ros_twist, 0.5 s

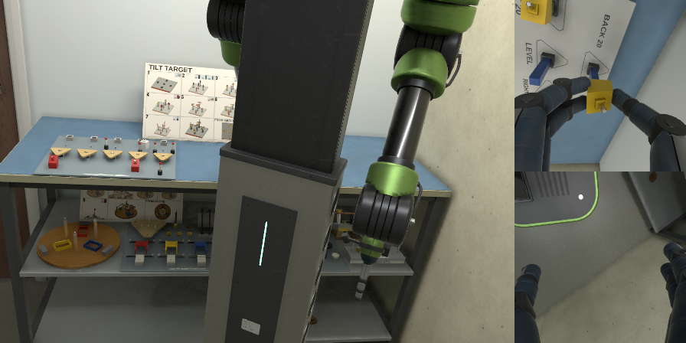R 129 -221 758, 21 0 -98, 98 0 21, 126, tips 0 -75 146, 12 74 147, -12 74 147. L 719 250 1010, 20 -6 -98, 77 63 12, 19, tips 0 18 145, 12 -18 146, -12 -18 146. Base. Camera -948 -214 1509, 86 28 -42, 36 -93 12

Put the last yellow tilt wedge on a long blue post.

right_twist: {linear: {x: 0.000, y: 0.000, z: 0.000}, angular: {x: 0.00, y: 0.00, z: 0.00}}
right_gripper: {position: 0.126}
right_thumb: {thumb_x: 0.000, thumb_y: 0.000, thumb_z: 0.000}
right_index: {index_x: 0.000, index_y: 0.000, index_z: 0.000}
right_middle: {middle_x: 0.000, middle_y: 0.000, middle_z: 0.000}
left_twist: {linear: {x: 0.061, y: -0.083, z: -0.037}, angular: {x: 0.13, y: 0.34, z: -0.26}}
left_gripper: {position: 0.004}
left_thumb: {thumb_x: 0.000, thumb_y: 0.000, thumb_z: 0.000}
left_index: {index_x: 0.000, index_y: 0.000, index_z: 0.000}
left_middle: {middle_x: 0.000, middle_y: 0.000, middle_z: 0.000}
cmd_vel: {linear: {x: 0.000, y: 0.000}, angular: {z: 0.000}}
